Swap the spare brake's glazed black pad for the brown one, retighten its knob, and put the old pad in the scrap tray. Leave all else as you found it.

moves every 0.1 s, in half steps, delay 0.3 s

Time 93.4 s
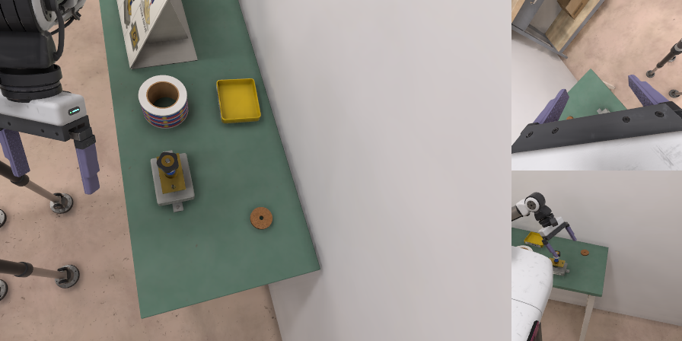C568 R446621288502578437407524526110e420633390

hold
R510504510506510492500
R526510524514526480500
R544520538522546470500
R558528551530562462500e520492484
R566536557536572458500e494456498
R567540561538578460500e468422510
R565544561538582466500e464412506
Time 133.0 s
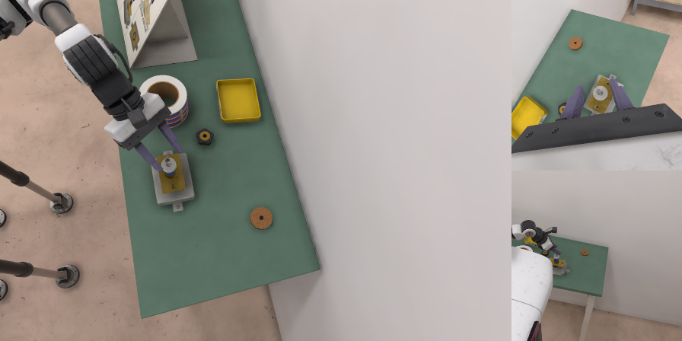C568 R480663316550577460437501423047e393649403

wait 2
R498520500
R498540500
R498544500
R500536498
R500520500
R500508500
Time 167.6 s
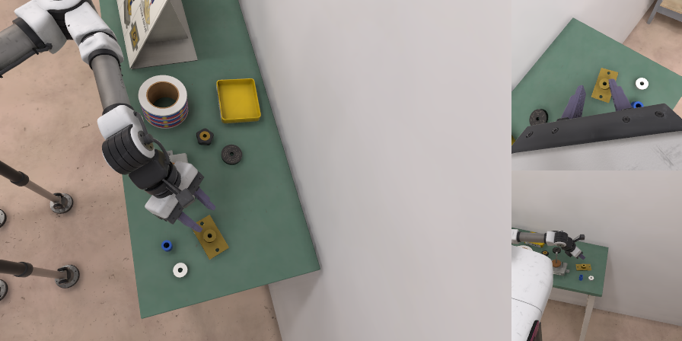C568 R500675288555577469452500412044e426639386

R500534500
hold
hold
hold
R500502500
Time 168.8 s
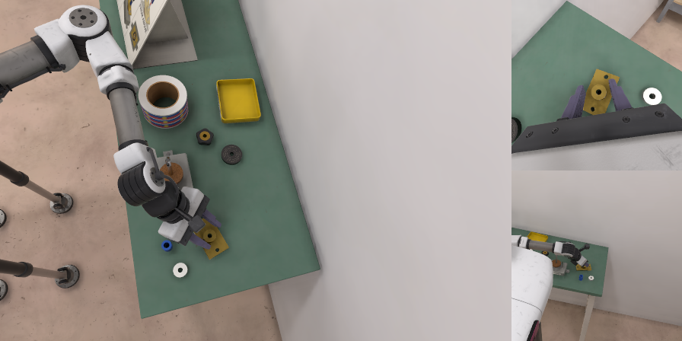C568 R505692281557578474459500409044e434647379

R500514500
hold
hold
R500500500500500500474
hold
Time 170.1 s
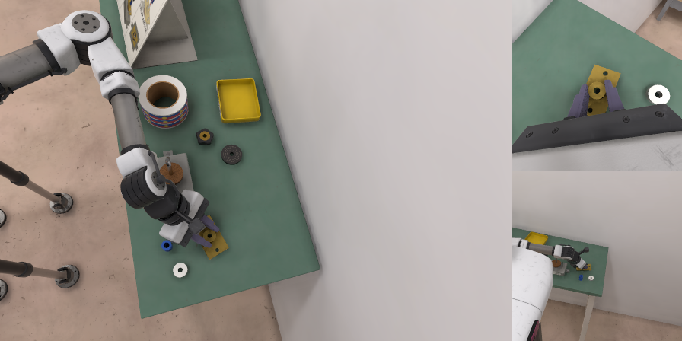C568 R504698281557578474458500409030e434650379

R500466500
R500478500
hold
hold
hold
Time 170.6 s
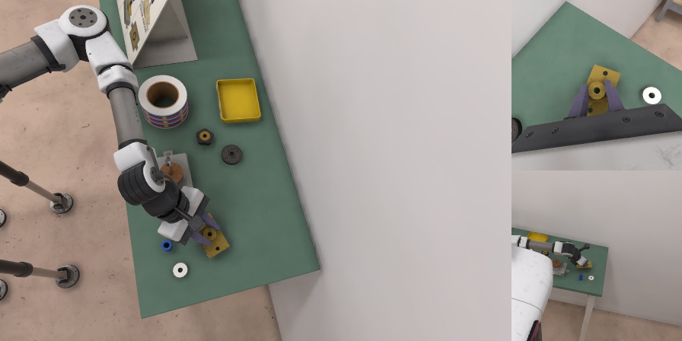C568 R504691281557578474458500409030e434647379

R498474502500504500500
R496446504500508500500
R490418512500512500500
R484408522498514500500
R474406536498516500500
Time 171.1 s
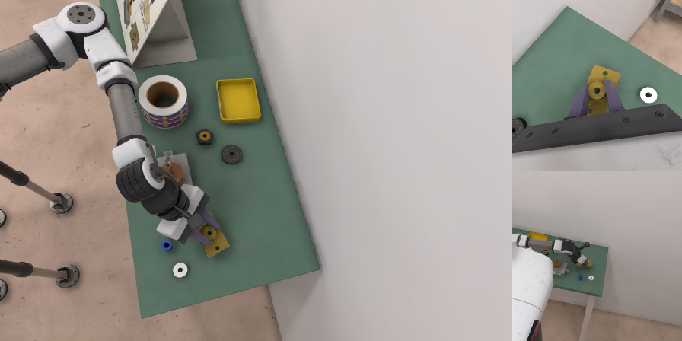C568 R504689281557578473457500410030e434645380

R464414550500516498500
R455426562500516498500
R449440572500516500500
R445456580500516500500
R441472581500516500500
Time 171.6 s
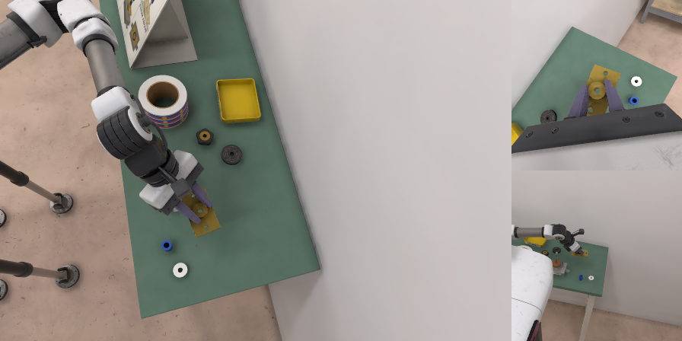C568 R499666289553578466446500416030e425635387

R443490580500514500500
R449508574500512500500
R466524552
R482532526
R494524508
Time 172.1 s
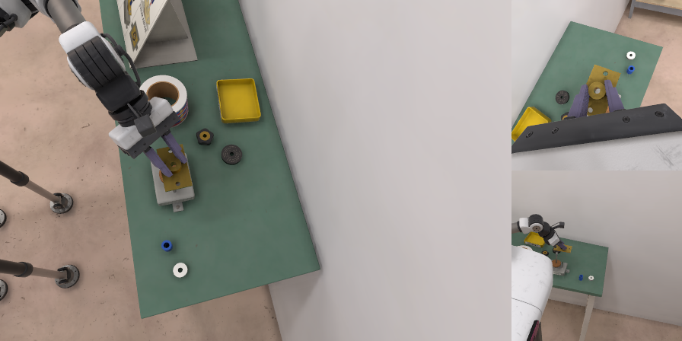C568 R483656311548577459434500425030e402638400

hold
hold
hold
hold
hold
hold
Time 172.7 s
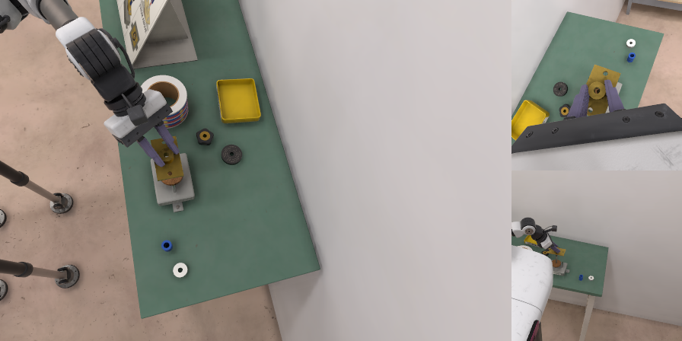C568 R480661316547578458433500426030e393644403

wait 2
R500500500
R500504500
R500512500
R498520500
R498534500
R500548500
R500558500
R500560500
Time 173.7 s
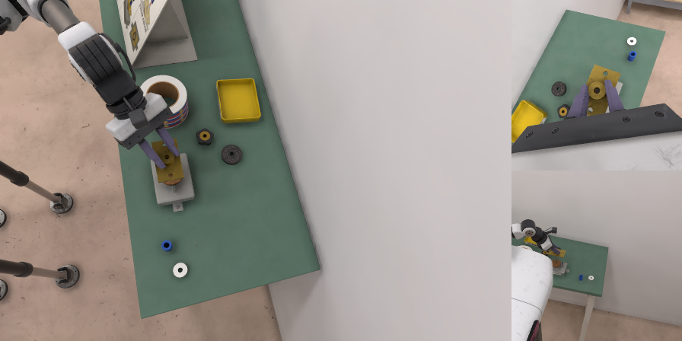C568 R479665316547578458433500426030e392646403

R500554500
R498540500
R498530502
R500526500
R500516500
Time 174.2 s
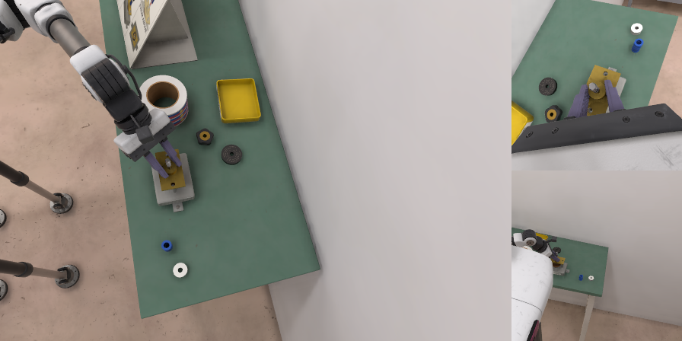C568 R480679316547577457433500426030e390654403

hold
hold
hold
R500500500500500502514
hold
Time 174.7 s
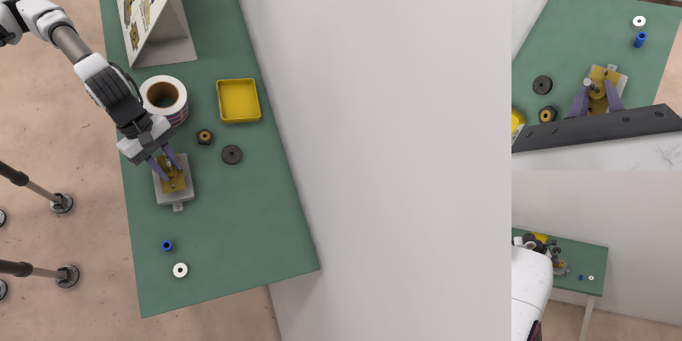C568 R480684316547577457433500426030e389657403

R500502502
hold
hold
hold
R500498500
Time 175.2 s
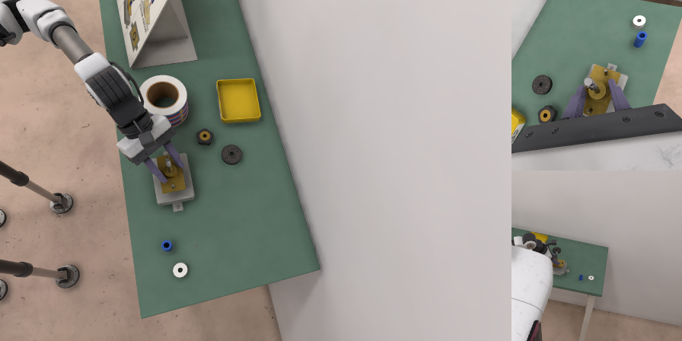C568 R480684316546578457433500426044e389657403

R500478498
R500452498
R500426500
R500410500
R500404488500496500500
R500412476500492500496
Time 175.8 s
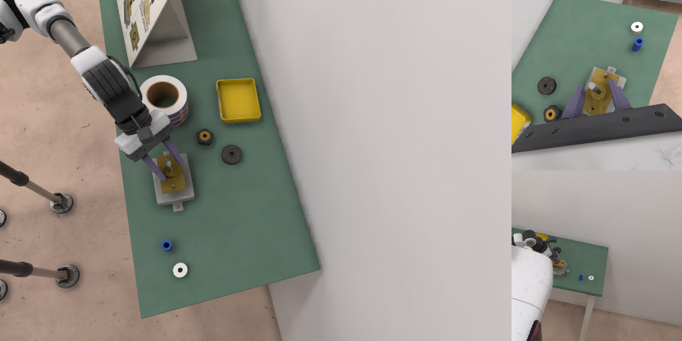C568 R480677316546578457433500426044e390654403

R502436454500492500500
R503466434500492500500
R503498416500490500506
R503524408500490500500
R501544410500490500500
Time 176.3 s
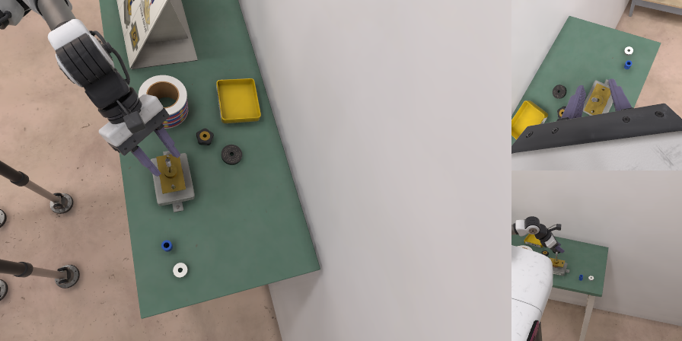C568 R480657311548578460436500423044e397639402

R501556416500490500500
R501566422500490500500e576510453
R501574430500490500500e572520451
R500582444500490500500
R500584460500492500500
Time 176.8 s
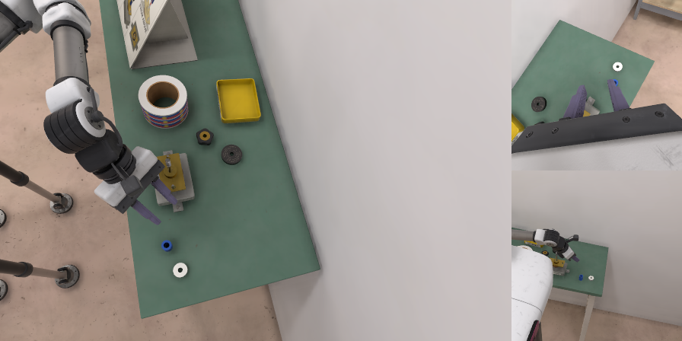C568 R480664288551578465444500417040e417630392

R498572478
R500552494
R500528500
R500512502
hold
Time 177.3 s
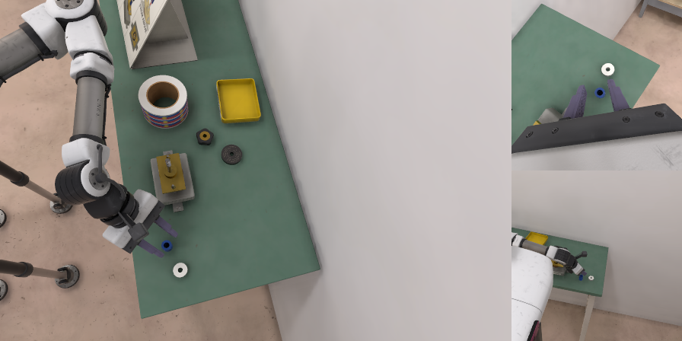C568 R480686275554578469450500414040e431638382

hold
hold
R498520500
R498538500
R498544498
R500540500
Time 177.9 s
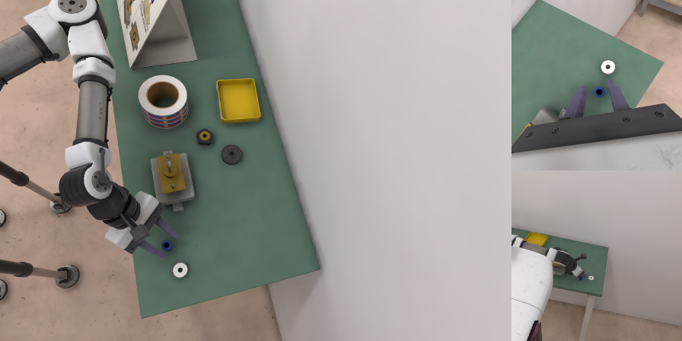C568 R480688275554578469450500414040e431641382

R500524500
R500508500
hold
R500500500500500500470
hold
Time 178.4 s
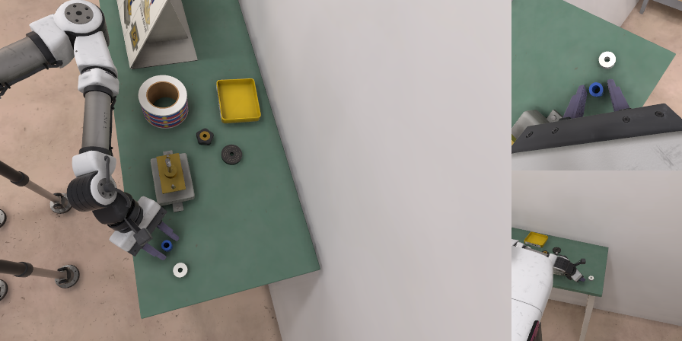C568 R480698275553578468450500414040e431647382

hold
hold
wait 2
R500498500
R500484500
R500468500
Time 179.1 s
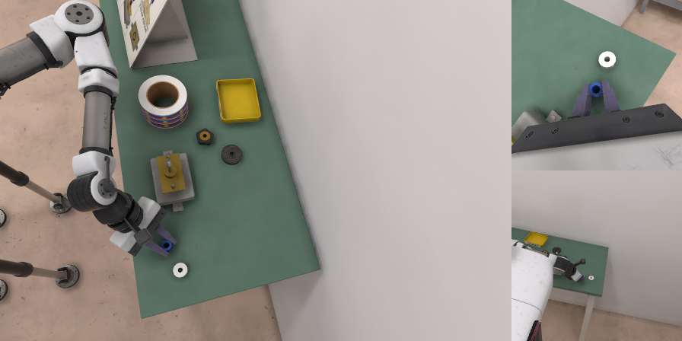C568 R480698275554578468450500414021e431647382

R500464500
R500468500
R500482500e500482502
hold
hold
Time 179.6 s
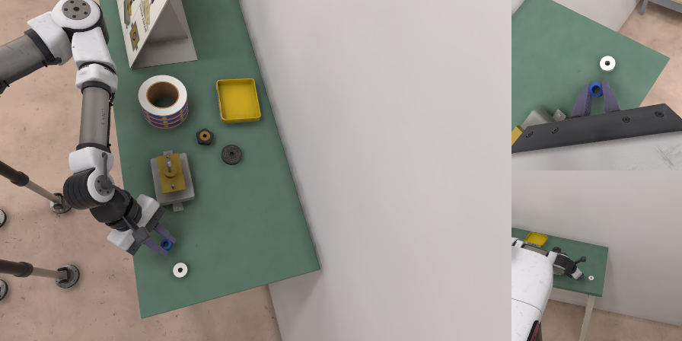C568 R480693275554578469450500414021e431644382

hold
R500472508500502500500
R500446520500504500500
R498426542500508500500
R497420562500510500500
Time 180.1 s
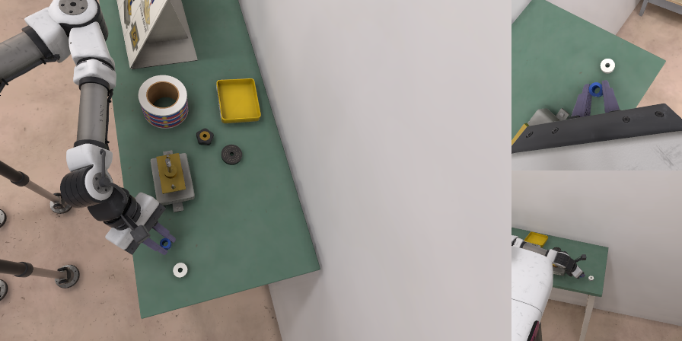C568 R480690275553578468450500414021e431642382

R499422578500510500500
R499428586500510500500
R499436592500510500500
R499442596500510500500
R499456596500508500500
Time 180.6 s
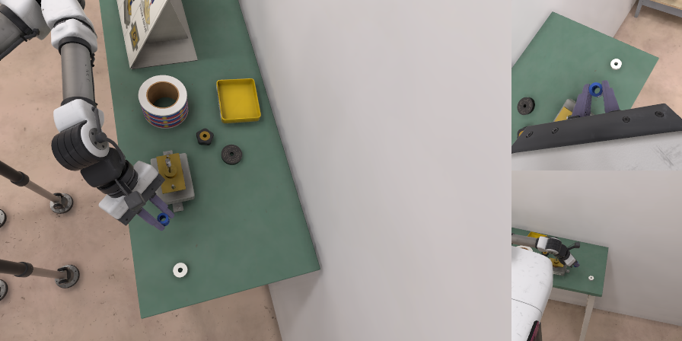C568 R480672287551578465444500417021e417633392

R499470586500508500500
R499498560
R502518532
R502520510
R500508502
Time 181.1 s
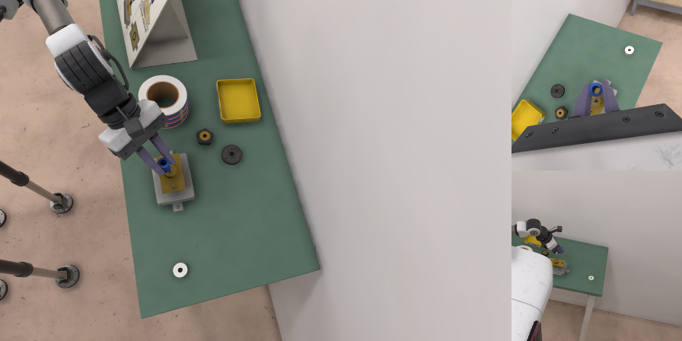C568 R479659312548578461437500422021e395635402

hold
hold
hold
hold
hold
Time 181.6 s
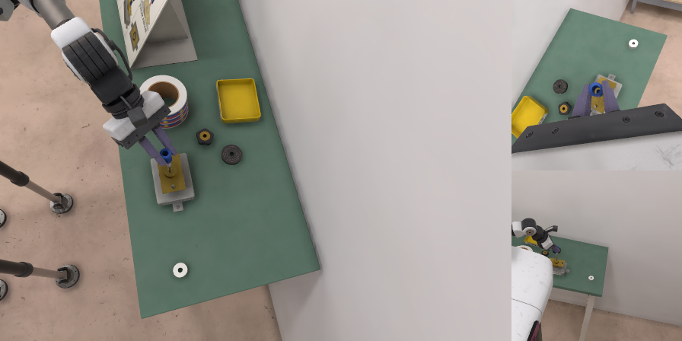C568 R479661316548578460437500423021e391638404

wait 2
R500502500
R500504500
R500512500
R500520500
R500536500
R500548500
R500556502
R500556500
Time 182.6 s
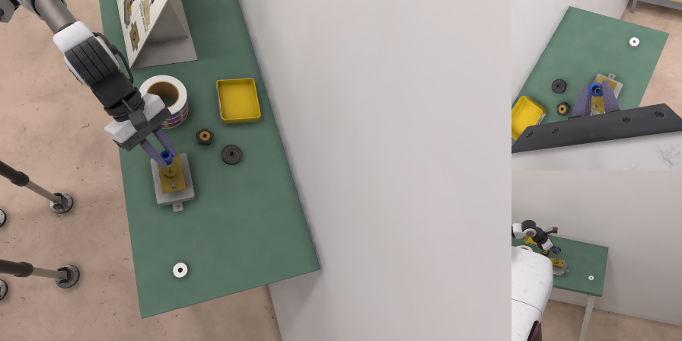C568 R479665316548578460437500423021e391639404

R500546500
R500532500
R500518500
hold
hold
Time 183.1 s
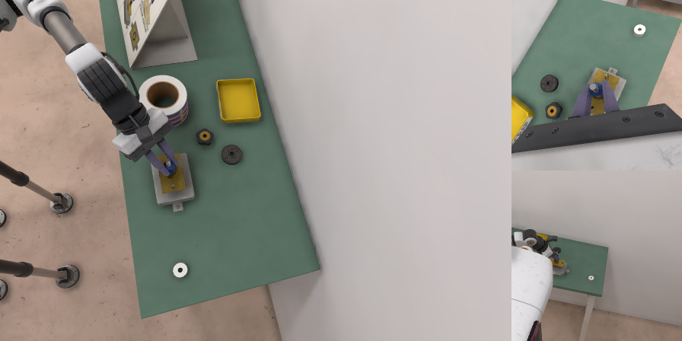C568 R480678316548578460436500423021e390646404

R500502500500500500520
R500496500
R500472500
R500444500
R500416496500502500500
R502404486500504500500
R506416462500506500500
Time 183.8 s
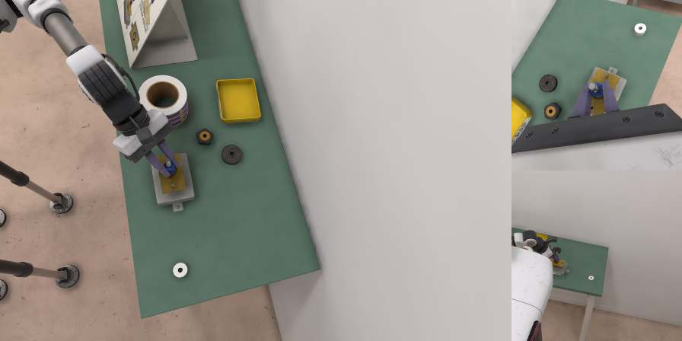C568 R480677316548578460436500423021e390646404

R511442436500506500515
R515476412500508500500
R519504398498508500500
R519528394498508498500
R517544396500508498500
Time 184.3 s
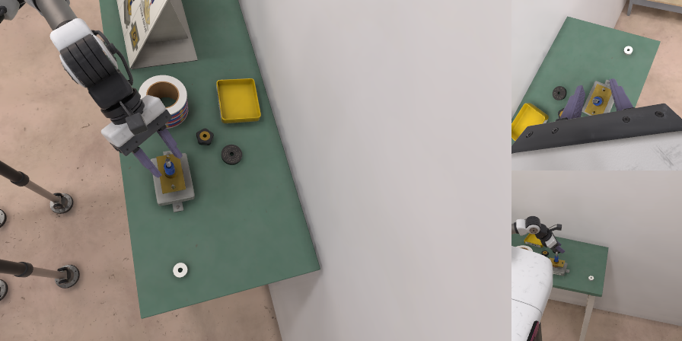C568 R481657308547578459434500425047e398633401

R515554400500508498500
R515562406498508500500
R515572412498508500500e572536447
R513580420498508498500
R511590434500506498500
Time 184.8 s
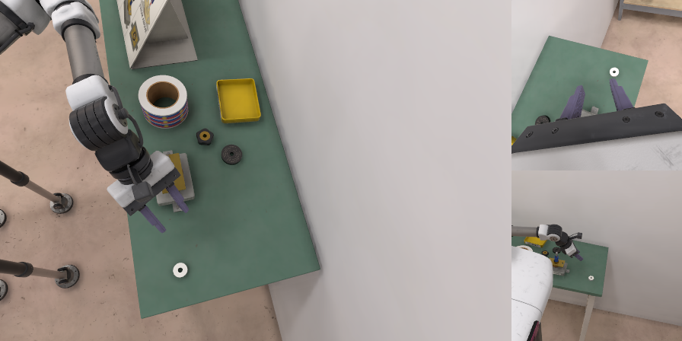C568 R485664281544578455428500430047e421629389

R508592452500504498500
R504580474
R500560492
R500532502
R500512502
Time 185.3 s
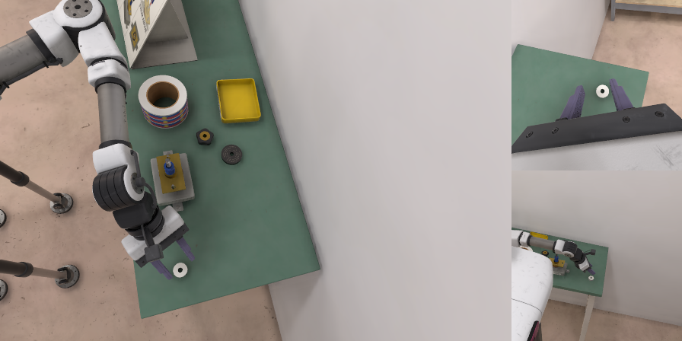C568 R488685262542577452424500435047e437640377

hold
hold
hold
R498512500
R496522500
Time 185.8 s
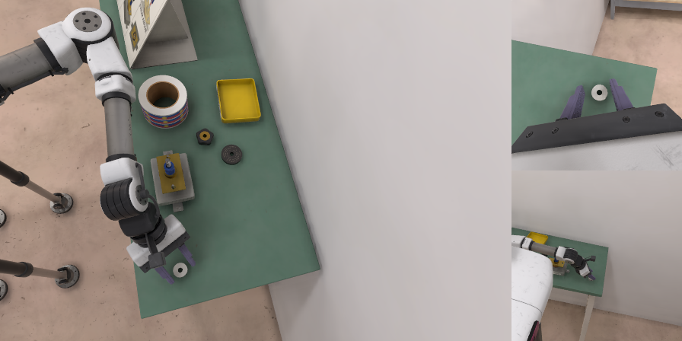C568 R488693261542577452424500435047e437645376

R498524500
R500520500
R500512500500500502500
hold
hold
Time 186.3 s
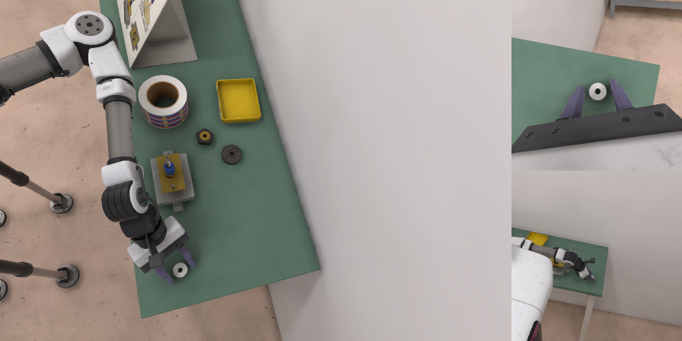C568 R488697261542577452424500435047e437647376

R500500500500500500472
hold
hold
hold
hold
hold
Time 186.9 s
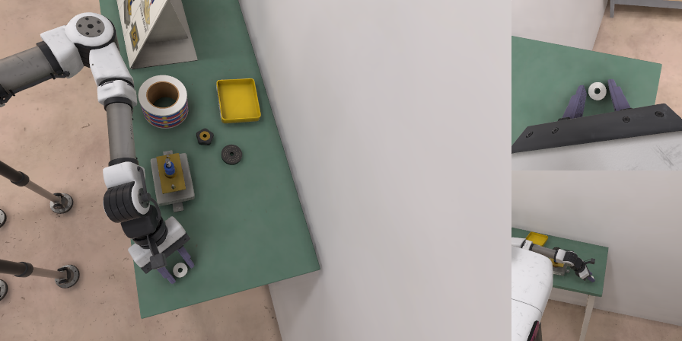C568 R488698261541577452424500435034e437648376

R500498500
R500484500
R500470500
R500464502
R500468500
R500482500
R500494500
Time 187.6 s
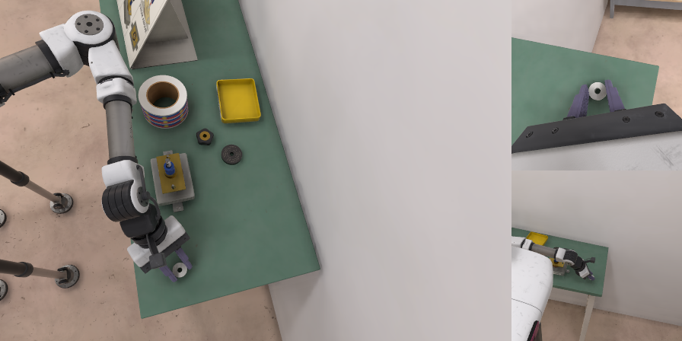C568 R488695261541577452424500435031e437646376

hold
hold
R498476510500498500500
R498450524500496500500
R494432548500494500500
R489428570500492500500
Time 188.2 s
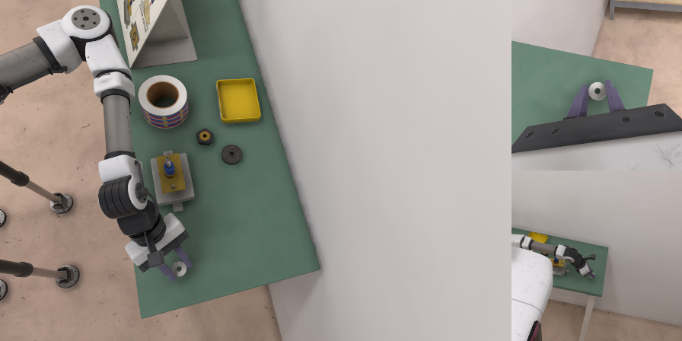C568 R488691261541577452424500435031e437644376

R485432586500490500500
R485438592500492500500
R485444596500492500500
R485448600500490500500
R483454604500490500500
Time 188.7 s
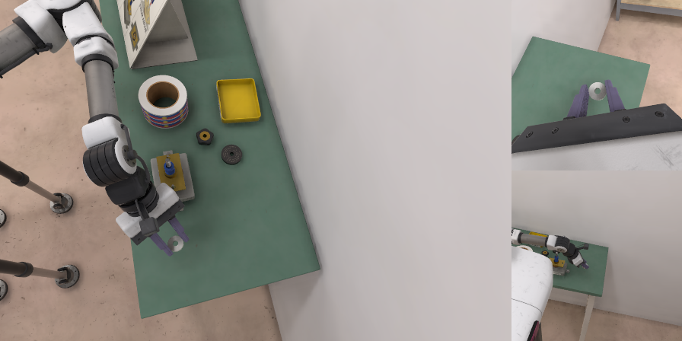C568 R486675275544577455428500430031e426635386

R485460604500492500500
R485470600500494502500
R487482590500494502500
R491504562
R496522530
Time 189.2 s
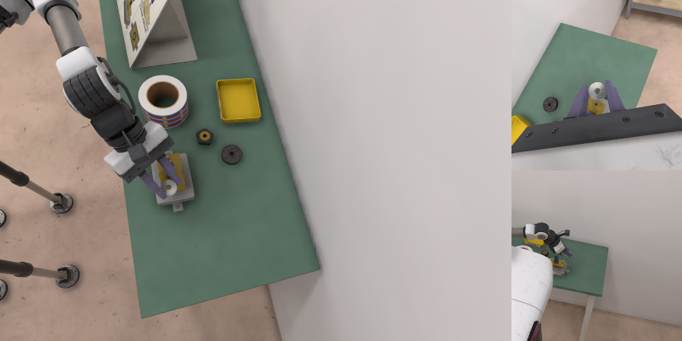C568 R482661302548577458434500425031e402633400

R500520510
hold
R500500500
hold
hold
